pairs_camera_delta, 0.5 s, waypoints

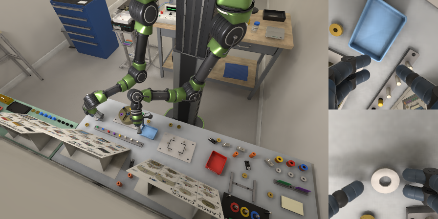R -496 61 1148, 4 58 82, 94 26 -23, 46, tips 0 -32 130, 12 31 131, -12 31 131. L -146 114 971, 3 57 82, 3 82 -58, 34, tips 0 26 146, 12 -25 146, -12 -25 146. Base. Camera 1808, -4 -58 -81

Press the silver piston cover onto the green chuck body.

R: position x=+0 y=+1 z=+1 rotation rx=+0.0 ry=-0.1 rz=+0.1 grip=+1 thumb thumb_x=+0 thumb_y=-1 thumb_z=+0 index index_x=+0 index_y=+1 index_z=+0 middle middle_x=+0 middle_y=+0 middle_z=+0 | L: position x=+171 y=+90 z=-74 rotation rx=-1.4 ry=-15.8 rz=-23.7 grip=+1 thumb thumb_x=+0 thumb_y=+0 thumb_z=+0 index index_x=+0 index_y=+0 index_z=+0 middle middle_x=+0 middle_y=+0 middle_z=+0 | base forward=+0 left=+0 turn_left=+0.0
